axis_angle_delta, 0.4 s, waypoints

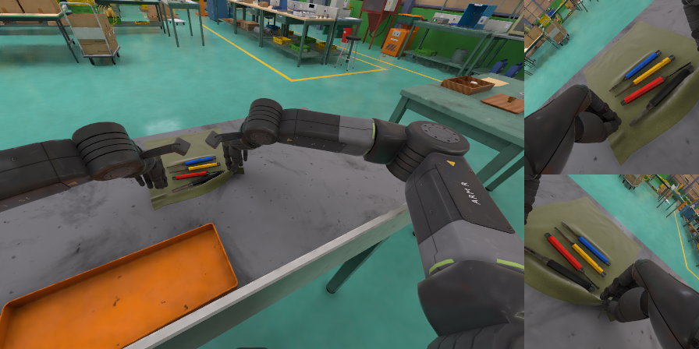R 584 -152 35, 2 4 -100, 99 17 3, 0, tips 16 39 124, 25 48 125, 3 46 125, -12 47 122, -28 49 110. L 575 42 35, 3 -4 -100, -100 7 -3, 0, tips 14 -47 123, 22 -51 126, 4 -50 125, -12 -52 122, -27 -53 110. Base. Camera 152 -35 427, 65 -32 -69, -39 -92 6

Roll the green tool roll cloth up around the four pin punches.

right position: 0.0 0.0 0.0; gripper: 0.1; thumb: 0.2 2.6 -1.2; index: -0.6 -1.3 -0.6; middle: 0.2 -0.7 -0.4; ring: 0.0 0.0 0.0; little: 0.0 0.1 0.0
left position: -0.7 0.3 -0.8; rotation: -0.17 0.98 0.01 0.9; gripper: 4.3; thumb: 0.1 3.1 0.2; index: -0.1 -2.5 0.1; middle: 0.0 -2.4 0.0; ring: 0.0 -2.3 0.0; little: -0.1 -2.3 0.0
base: 0.0 0.0 0.0
